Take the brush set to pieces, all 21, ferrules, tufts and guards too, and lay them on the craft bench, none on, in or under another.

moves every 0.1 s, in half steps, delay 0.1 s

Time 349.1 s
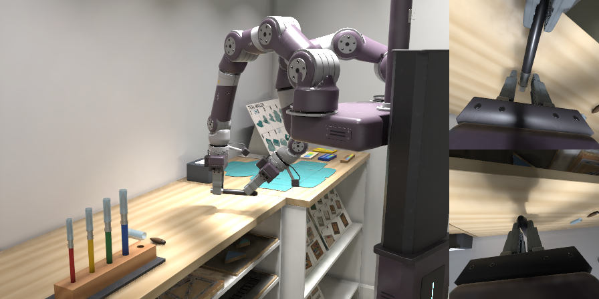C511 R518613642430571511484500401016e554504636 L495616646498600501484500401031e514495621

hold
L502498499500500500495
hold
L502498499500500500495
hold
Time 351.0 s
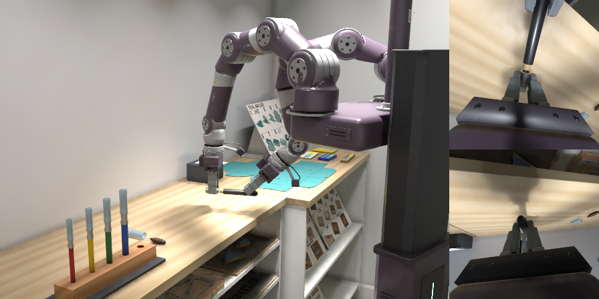C511 R518613642430571511484500401016e554504636 L490616646499600501484500401020e511497620

L490498503
L494498501
hold
hold
hold
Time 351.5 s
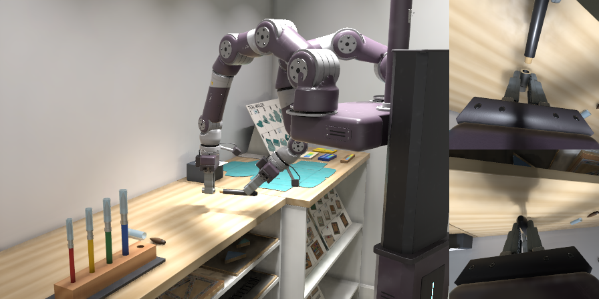C511 R518613642430571511484500401016e554504636 L488616647499600501484500401020e510497620

hold
R506500511500504500500 L501498493
R509502527500508500500 L500498482500502500500
R517504554500516500500 L496498466500504500500
R525508575499522498500 L493496452500506500500
R529514586499526498500 L491498430498508501500
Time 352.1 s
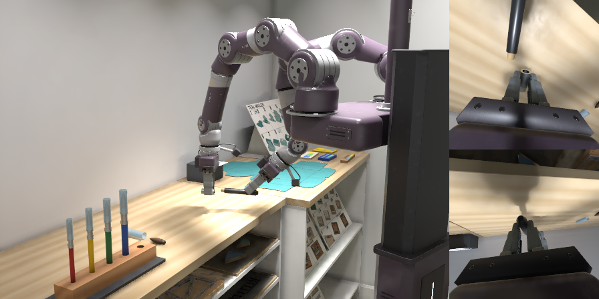C511 R520614650432571517476500403016e555505643 L487616642499600501482501402020e508496617

R533518589501528497500 L486498417498512501500
R533522586502528499500 L483500403498512501500
R531526581502526499500 L480498396499514498500
R525530561499520498500 L479498394499514498500
R516530539499514498500 L478500392497514499500
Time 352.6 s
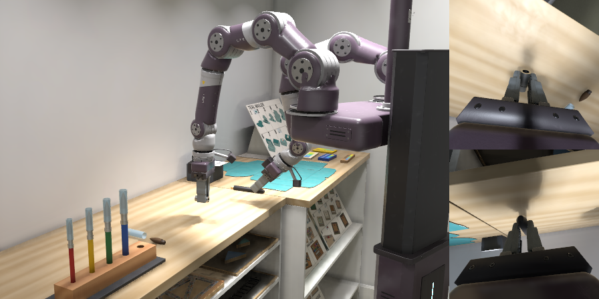C511 R528621672438572532454500411016e560511656 L482616618499600501471501404020e499492602

R507526519 L480502391498514501500
R505522504 L480504391498514501500
R505518497 L479504389498514501500
R504512498 L478506388497514499500
R502508499 L479510394497512499500
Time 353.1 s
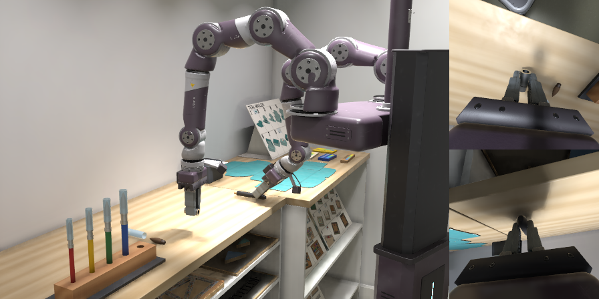C511 R529627676440573534450500413016e561517658 L476617589500600501459501409020e490492582

R500504500 L483514405498510501500
R503502501 L486520424498510501500
L489526440500508500500
L494530458500506500500
L498530474
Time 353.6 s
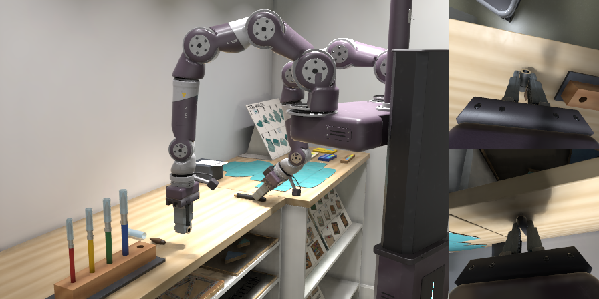C511 R529629676440573534450500413016e561518658 L472623569501600501451501413020e486498567

L500528487
L500524496
L503520501
L503516501
L502508499
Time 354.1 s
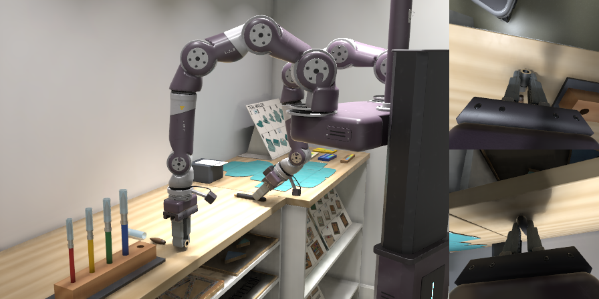C511 R529629676440573534450500413016e561518658 L471630566500600500450500413020e485504565

L502504499
hold
hold
R502498499500500500515 L503500501500500500514
R502498499500500500512 L503500501500500500511
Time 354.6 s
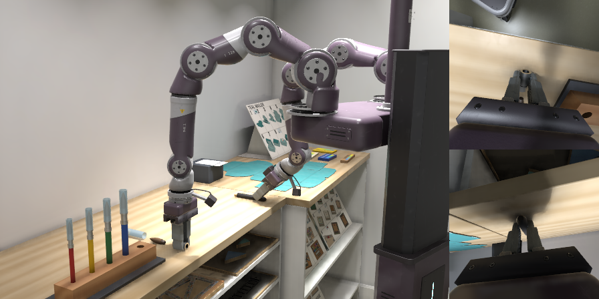C511 R529629676440573534450500413016e561518658 L471631566500600500450500413020e485505565

hold
hold
hold
hold
hold
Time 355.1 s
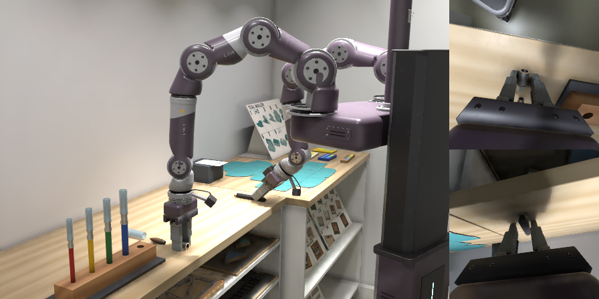C511 R529629676440573534450500413028e561518658 L471631566500600500450500413031e485505565

R503494501 L502494499
R503488501 L502490499
R503476501 L503484501
R503468501 L503480501
R504460500 L504472500
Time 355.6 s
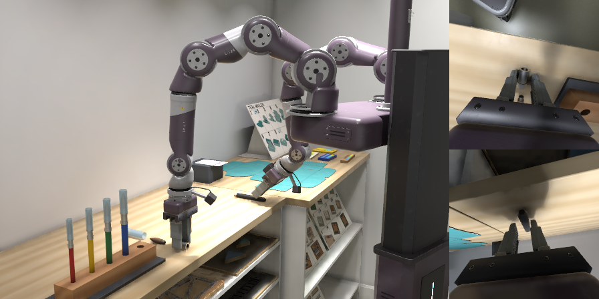C511 R529624676440573534450500413028e561513658 L471629566500600500450500413031e485503565

R504454498 L502464499499498503500
R501452493501498502500 L500458496500496509500
R499452485501496502512 L496456493500494513507
R501450475500492500500e496474493 L493454486500492518500e539464489
R500450466500490500500e494454480 L489454483502488521500e544464484
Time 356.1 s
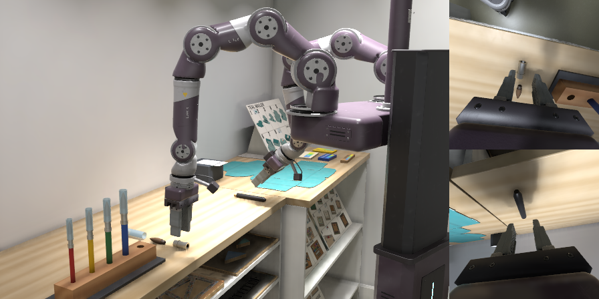C511 R529612673439572532453500412040e560501656 L470618565491600500454496411038e490492564

R499456460500488500500 L488452481502486526500e537464485
R497462454501486502500 L486450478502484530500
R498476452501486502500 L484452474501482533500
R499484451501486502500 L481452472501480533500
R501492450500486500500 L479450468502480535500
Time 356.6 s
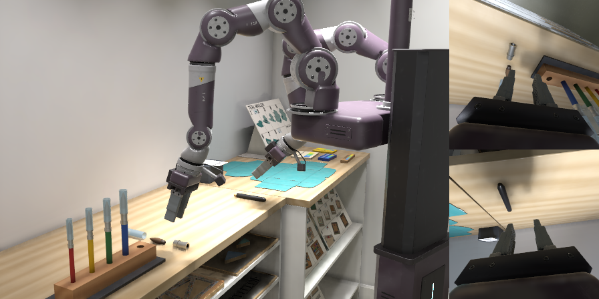C511 R528604661435572525464500407040e559494649 L465606559464593499471487405038e498483560

R501498450498484501500 L481450467502480535500
R501500450499484503500 L483454466501482533500
R502500452501486502500 L484460465501482533500
R501498454501486502500 L483466466501482536500
R502500456500486500500 L483472466501482536500
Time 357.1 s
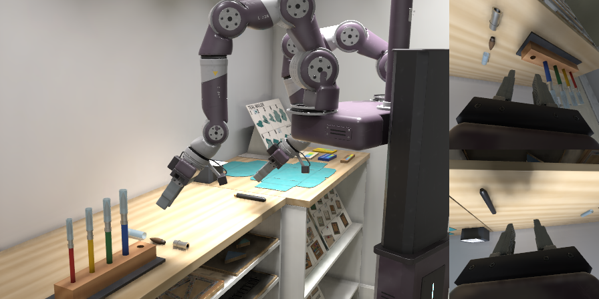C511 R528604648432571517477500403040e557495641 L460594550438578492492484402038e503481555

R500500462498488501500 L483478466502484535500
R502498470498492501500 L484482465502484535500
R503496480500494500500 L484486465501486536500
R503496489 L484490465501486536500
L485490467501488538500
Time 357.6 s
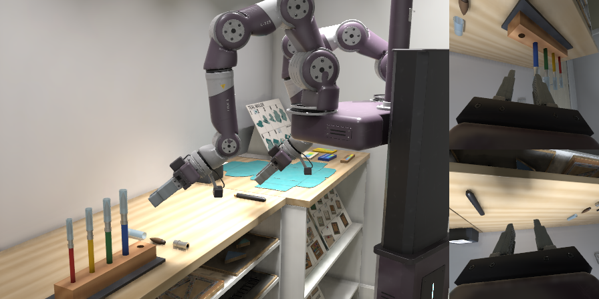C511 R528603641431571512484500401040e556495636 L454590541418555483511486402038e504490551

L487490471501490538500
L490490476502490535500
L492490480502492535500
L491490482501494536500
L490492485501496536500
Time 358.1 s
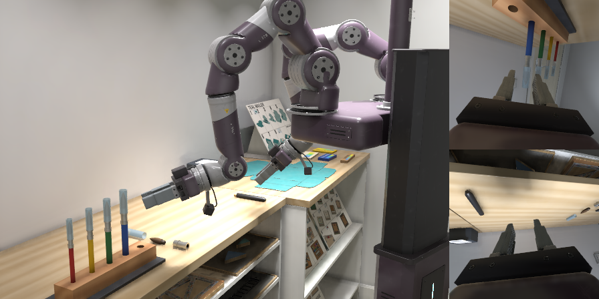C511 R528603641431571512484500401040e556495636 L451588534406527477522493403038e504504547

L487490489500496534500
L484490490500498530500
L478492493500500522500
L476494492500500518500
L476496492500500513500
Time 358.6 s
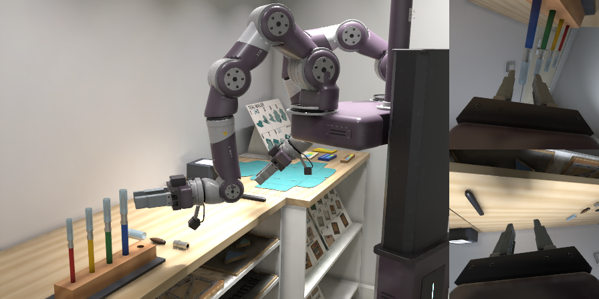C511 R528603641431571512484500401040e556495636 L445586531403504475525499403038e503516546

L474494493500500509500
L478496493
L484498495
L489500497
L494498497
